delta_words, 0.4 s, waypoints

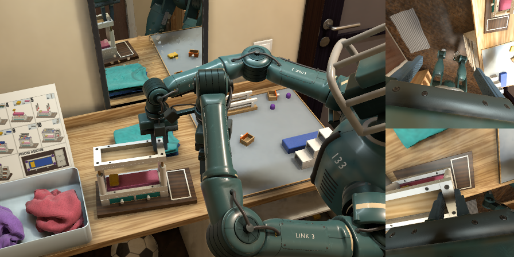R -115 1008 1089, 0 100 0, 98 0 18, 21. L 29 771 788, 0 100 0, 21 0 98, 110. Base. Camera 1205, -1 65 76, 100 1 0

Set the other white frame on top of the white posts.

R down 4 tipaway 0 close 12 L right 0 B500500500
